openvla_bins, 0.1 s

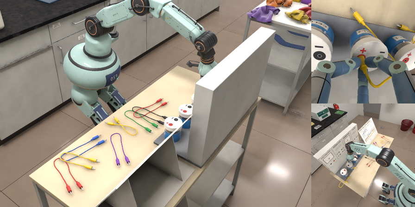R 258 -89 1534, 19 68 71, 78 -55 31, 7, tips 0 -12 145, 10 6 145, -9 5 144. Base. Camera 984, 2 -79 -61

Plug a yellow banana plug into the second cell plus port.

128 128 128 128 128 128 7 128 128 128 128 128 128 128 128 128 128 128 128
